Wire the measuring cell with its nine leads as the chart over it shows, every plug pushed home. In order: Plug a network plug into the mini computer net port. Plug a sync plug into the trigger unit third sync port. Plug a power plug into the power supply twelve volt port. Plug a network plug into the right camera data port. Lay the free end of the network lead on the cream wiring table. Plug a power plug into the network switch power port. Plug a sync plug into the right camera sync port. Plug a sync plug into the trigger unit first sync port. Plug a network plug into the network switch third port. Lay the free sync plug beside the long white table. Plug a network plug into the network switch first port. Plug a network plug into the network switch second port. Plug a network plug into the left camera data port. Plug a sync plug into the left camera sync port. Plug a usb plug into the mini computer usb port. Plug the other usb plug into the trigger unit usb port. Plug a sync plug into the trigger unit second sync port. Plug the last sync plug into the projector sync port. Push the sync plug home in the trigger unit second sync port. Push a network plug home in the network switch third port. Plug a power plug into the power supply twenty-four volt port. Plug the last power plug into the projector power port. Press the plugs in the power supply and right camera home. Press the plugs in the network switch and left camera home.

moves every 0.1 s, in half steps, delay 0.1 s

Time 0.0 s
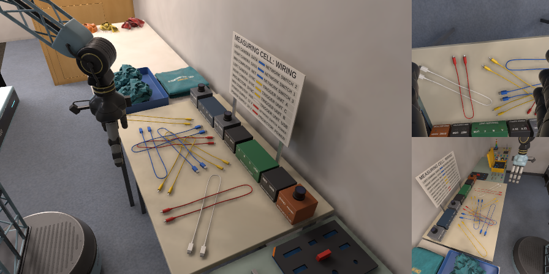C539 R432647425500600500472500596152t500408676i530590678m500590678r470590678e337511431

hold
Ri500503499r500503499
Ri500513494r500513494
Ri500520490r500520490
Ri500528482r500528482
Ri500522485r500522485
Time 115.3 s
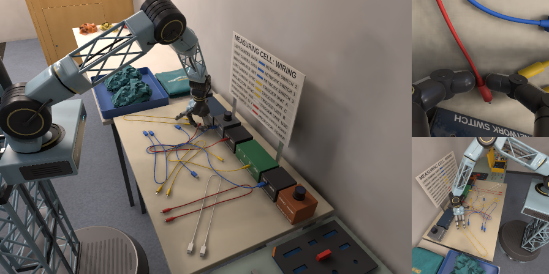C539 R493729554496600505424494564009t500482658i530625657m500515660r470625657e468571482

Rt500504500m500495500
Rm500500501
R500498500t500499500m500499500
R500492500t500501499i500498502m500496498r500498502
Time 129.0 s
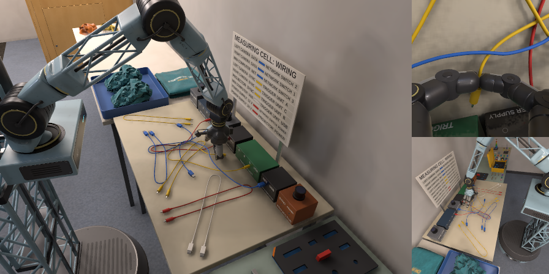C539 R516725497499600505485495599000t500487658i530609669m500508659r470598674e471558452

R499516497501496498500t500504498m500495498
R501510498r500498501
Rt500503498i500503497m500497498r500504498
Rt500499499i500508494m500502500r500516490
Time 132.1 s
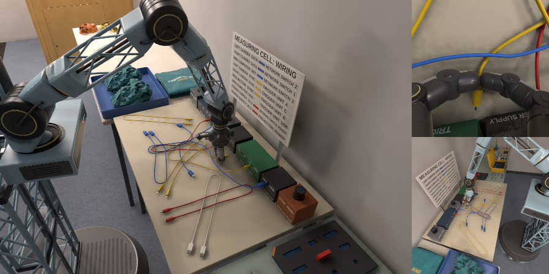C539 R517728497500600505483495598000t500487659i530625657m500507662r470624657e472560452

R500472500t500510495i500493506m500489492r500493506
R503470499i500493506m500488492r500493506
R503480499i500492506r500492506
R500492500499500502500i500492506r500492506
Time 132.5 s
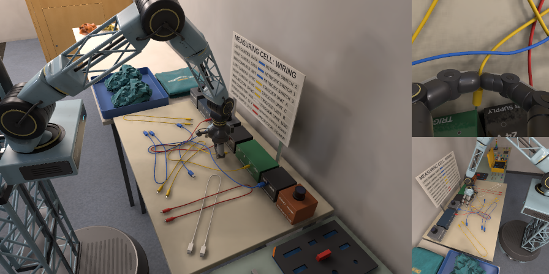C539 R517722497500600505483495598000t500489659i530619662m500508661r470619662e470556450

Ri500492506r500492506
R500500500i500492505r500492505
Ri500492505r500492505
R498504499i500492505r500492505
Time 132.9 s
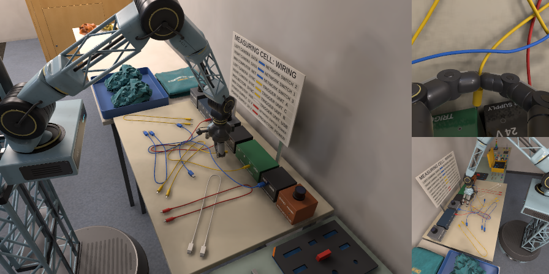C539 R517721497499600505483495598000t500489659i530610668m500508661r470610668e470556450

R498510499500502500500i500492505r500492505
R494518498500504500500i500492504
R490524497500504500500r500496502
R489526494500506500500
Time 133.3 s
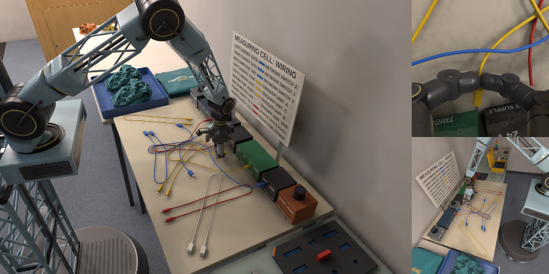C539 R517723497499600505484495599000t500489659i530601674m500508661r470601674e471557451

R491524495i500496502m500489493
R495518496501504498500m500488492r500497501
R497512497i500498501r500497501
R497510497t500504496i500505498m500494494r500504498
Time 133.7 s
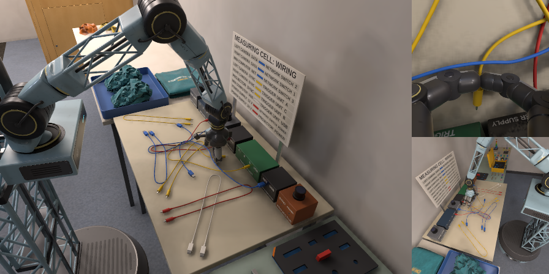C539 R515728496500600506487494599000t500489659i530598675m500508661r470601673e472559452

Rt500495498i500510495m500505497r500511493
R498506499496502501500t500489499i500516490m500512499r500514491
Rt500488500i500515490m500513500r500519486
Ri500514490r500515488
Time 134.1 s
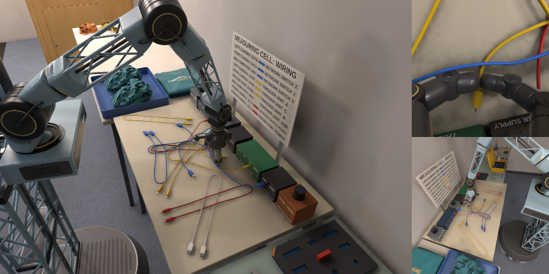C539 R514729496500600507488493599002t500486657i530607670m500511659r470610668e472560451

Ri500514489r500510492
Rt500498500i500509493m500501500
hold
hold
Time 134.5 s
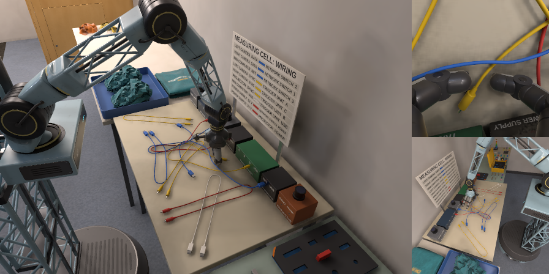C539 R514729496500600505488495599021t500477657i530624658m500521660r470625657e472560453

hold
hold
R505500497502496501500t500499500m500501500
R512500495502494501500
R514500494504492501500
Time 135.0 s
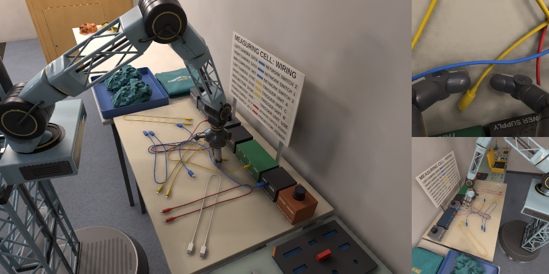C539 R515729496500600506487494599021t500476658i530624658m500521660r470625657e472560452

R516500497504492501500m500501500
R514500496504492501500
R514500496504492501500
hold
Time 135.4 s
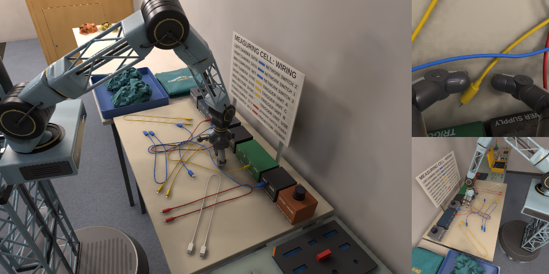C539 R518729495499600508481492598023t500476657i530624658m500522660r470625657e474562447

R504498499
hold
hold
R500500500501500498500
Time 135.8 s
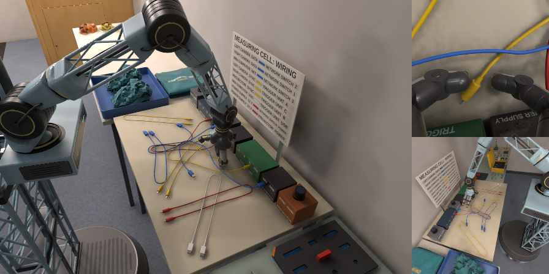C539 R519729495498600509479491597023t500476657i530624658m500523660r470625657e475563445

Rt500502500m500498500
Rt500505500m500495500
hold
Rm500495500
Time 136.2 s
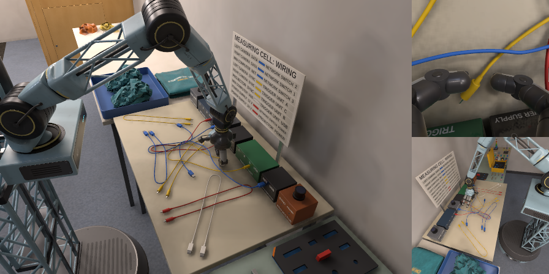C539 R519729495499600509479491597021t500477657i530624658m500521660r470625657e475562445

R500500500t500503500m500495500
Rt500503500m500495500
Rt500503500m500495500
Rt500504500m500495500
